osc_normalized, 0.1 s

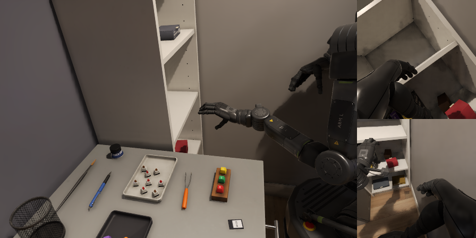R 302 43 364, -22 46 -86, 97 17 -15, 96, tips 15 -12 123, 21 106 124, 4 106 125, -13 107 122, -28 104 102. L 492 385 266, 64 38 -66, -56 -35 -75, 85, tips 15 3 124, 21 -97 125, 4 -97 125, -12 -98 122, -28 -98 106. Camera -248 901 808, 77 -38 -51, -49 -87 -10

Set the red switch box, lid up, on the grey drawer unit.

[0.005, 0.005, -0.091, 0.002, 0.026, 0.000, -1.00, 0.000, 0.000, 0.000, 0.000, 0.000, 0.000, 0.000, 0.000, 0.000, 0.000, 0.000, 0.000, 0.000, 0.000, 0.000, 0.006, 0.001, -0.049, 0.000, 0.000, 0.000, -0.76, 0.000, 0.000, 0.000, 0.000, 0.000, 0.000, 0.000, 0.000, 0.000, 0.000, 0.000, 0.000, 0.000, 0.000, 0.000]
